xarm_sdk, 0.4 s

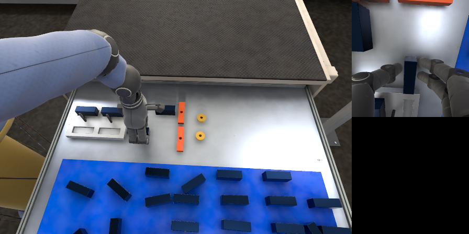R 657 188 35, 0 0 -100, 15 -99 0, 30, tips 0 -27 176, 15 26 178, -15 26 178. Base. Camera 848 -98 670, -12 49 -86, 98 20 -3
arm.set_servo_cartesian([656.7, 188.3, 35.0, -179.8, 0.0, 8.4])
arm.set_gripper_position(168)
arm.move_thumb(0.0, -27.0, 176.5)
arm.move_index(15.2, 25.7, 178.1)
arm.move_middle(-15.2, 25.5, 177.9)
base.move(0.0, 0.0, 0.0)

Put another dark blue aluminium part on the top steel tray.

arm.set_servo_cartesian([653.2, 190.5, 78.7, -179.6, -0.1, -14.6])
arm.set_gripper_position(201)
arm.move_thumb(0.0, -30.0, 176.5)
arm.move_index(15.2, 28.7, 178.1)
arm.move_middle(-15.2, 28.5, 177.9)
